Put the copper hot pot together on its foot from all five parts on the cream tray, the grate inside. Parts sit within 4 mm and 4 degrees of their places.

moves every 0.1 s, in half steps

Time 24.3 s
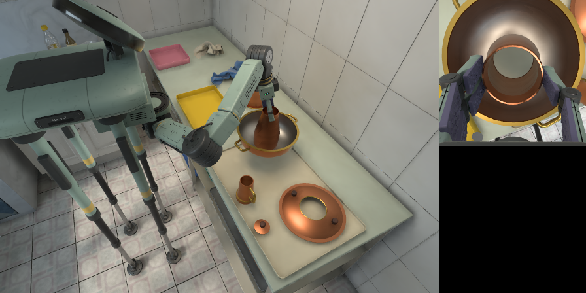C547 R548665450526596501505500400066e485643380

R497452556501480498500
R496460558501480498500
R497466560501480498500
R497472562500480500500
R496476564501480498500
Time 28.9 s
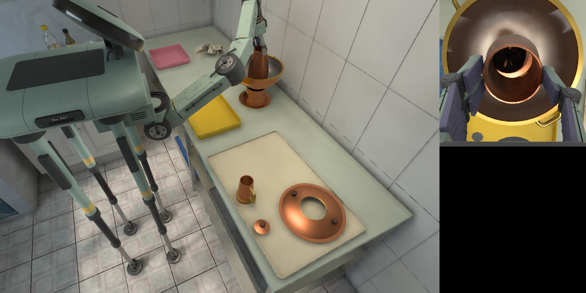C547 R548656557524596511540500409066e508632470

R500512521
R498514512
R496514505
R496508501
R499500497
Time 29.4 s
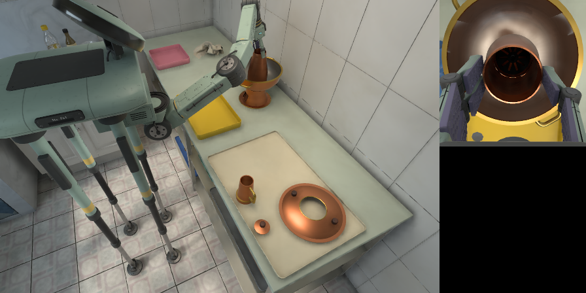C547 R548661559524596511541500409066e509635471

hold
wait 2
R496492499
R497498501
R497500501
R498502499
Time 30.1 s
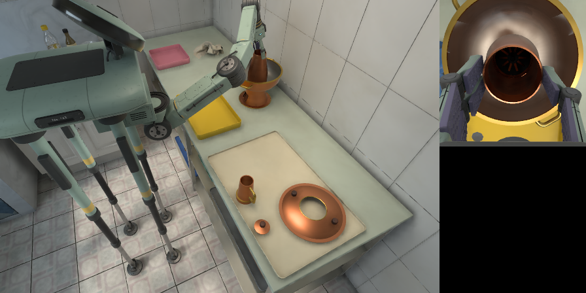C547 R548662560524596511541500409066e510636471

R496502499500500500500
R499502497
R498502499
R499502497
R496500499
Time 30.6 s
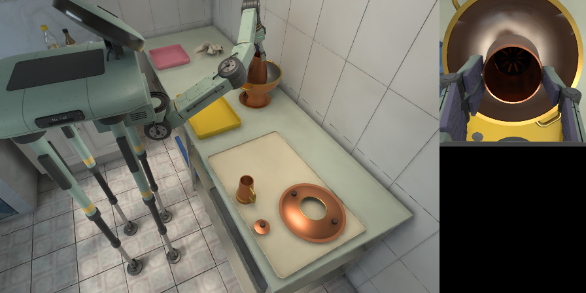C547 R548666560524596511541500409066e511637471

R497500497
R496502499
R498502499
R498502499
R498492499
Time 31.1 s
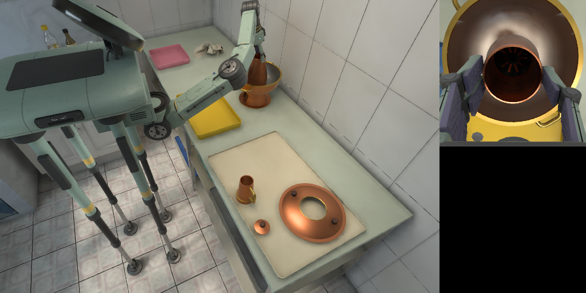C547 R548667560525596511540500409066e511638470

hold
hold
hold
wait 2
R500498500500500500517
hold
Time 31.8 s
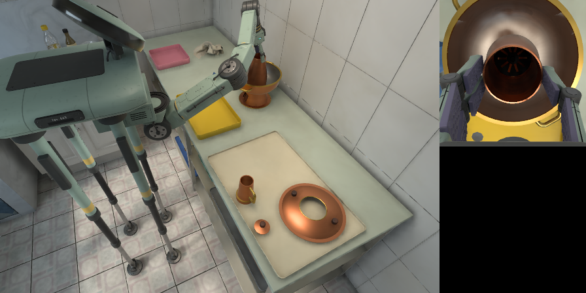C547 R548667560524596511541500409067e511638470

hold
hold
R501504498
hold
R500500500
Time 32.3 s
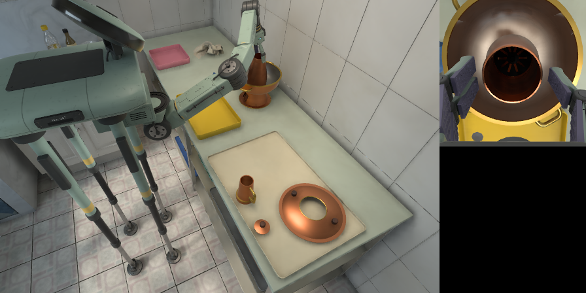C547 R548667559524596511541500409084e511638470

R500482500
R499458497
R501452484500506500500
R505462466500514500500
R512480432499528502500
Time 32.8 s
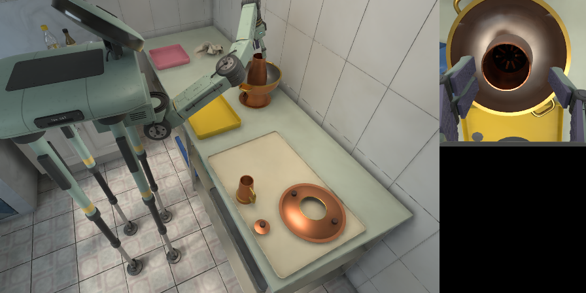C547 R548659556525596510536500407084e509634470

R514488406501540504500
R518490386501548504500
R521492378501550504500
R522498375501552504500
R520504374500554506461
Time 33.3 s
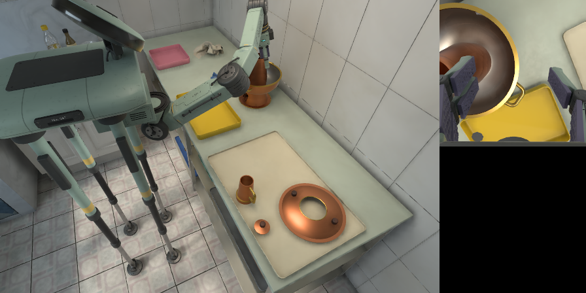C547 R553657527524597501495502400084e511630447

R520510374500554506500
R519518376501554504500
R517530377501556504500
R517538377503556505500
R518544380503554503500
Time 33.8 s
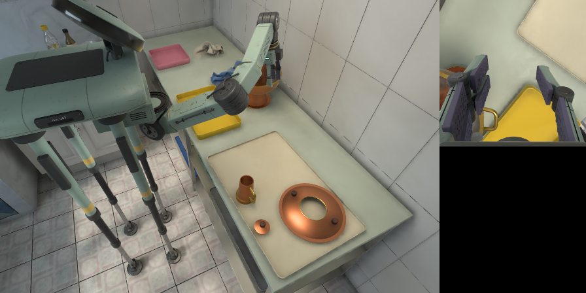C547 R557663494518598492447503415052e508631422

R518548386503552503500
R516554385503554503500
R516554387503552503500
R516556385503552503500
R515554389504550501500
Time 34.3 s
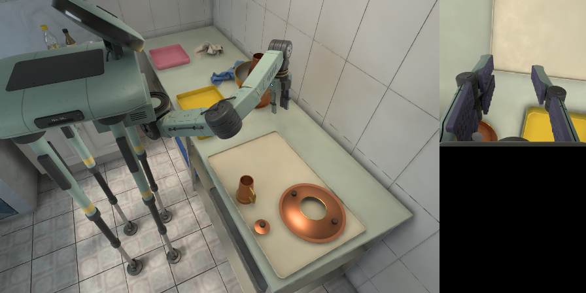C547 R562677464511599488414504450045e501637401

R516554387504552501500
R516554387504552501500
R516556385503554499500
R516556387503552499500
R518556386503552499500
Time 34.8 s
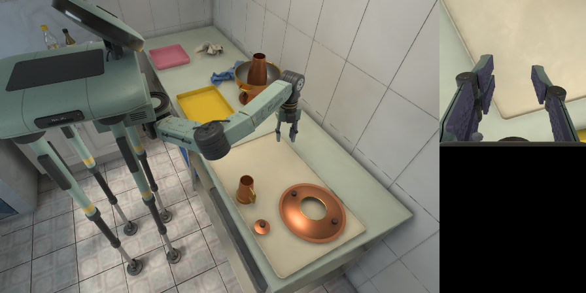C547 R566691434506599488400505496045e492644385

R520556387503552499500
R520554389503552497500
R518554386503552497500
R516552387503552497500
R515550397501548496500
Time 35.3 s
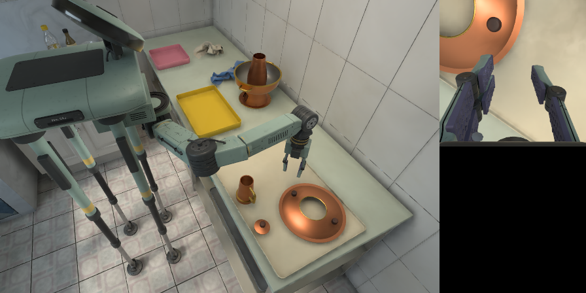C547 R570706403502599490410506543045e486651376

R511540420501538496500
R508528442501526496500
R504514470499514497500
hold
hold
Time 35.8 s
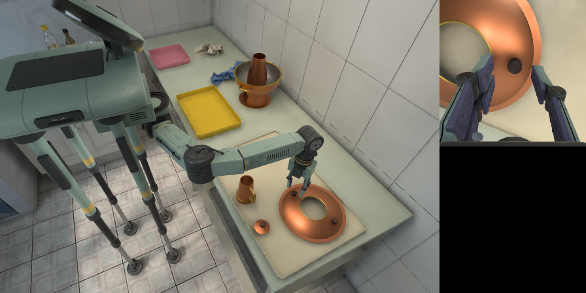C547 R572713390501599490422507562045e484655374

hold
hold
hold
R502500501
hold
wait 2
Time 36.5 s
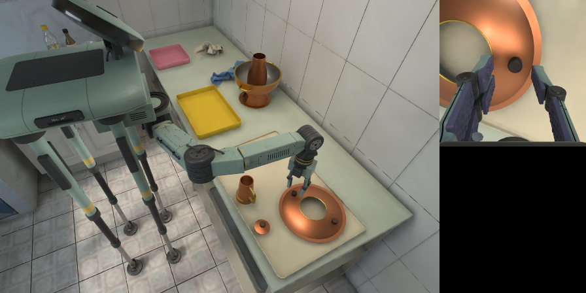C547 R572712390502599490421508561045e484655374

R502512507502500501486
R503526509502498501500
R503540505
R501544498
R499540496
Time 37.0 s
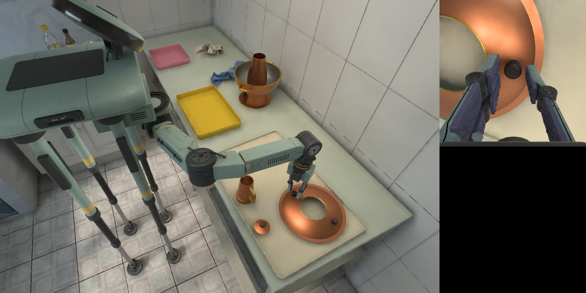C547 R573721391501600490421507561031e485659373

R499532497
R501518498
hold
R500502500
R500502500500500500470
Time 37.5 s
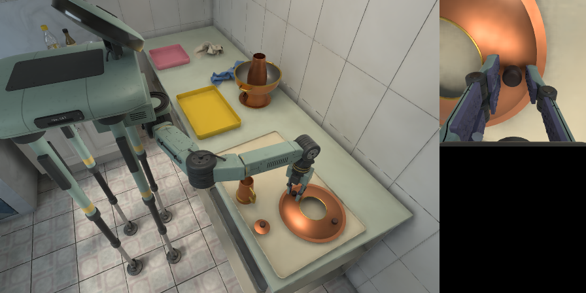C547 R573724391502600490421507561030e485661373

hold
hold
hold
hold
hold
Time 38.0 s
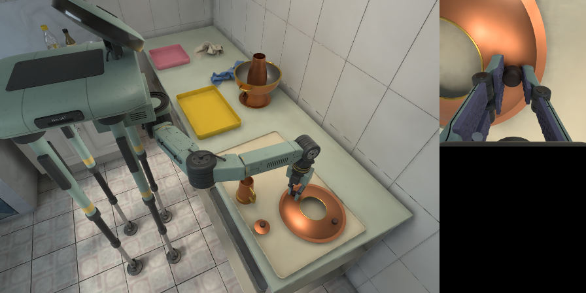C547 R573724391501600491421507560020e485661373

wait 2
R500498500
R500492500
R500480500498500499500
R502466501497500497500
R498452506496498494500
R491440514494494494500
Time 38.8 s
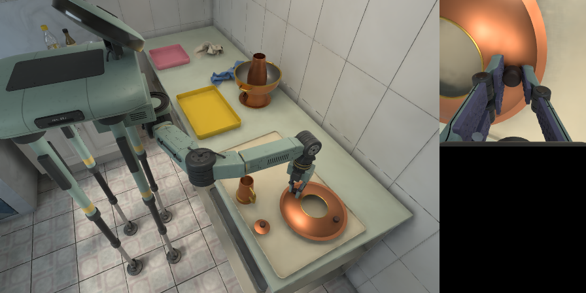C547 R573718391502599490420508560020e484658373

R481440525496484494500
R476446536497474497500
R472452541499470497500
R471454543500472500500
R468452546500472500500
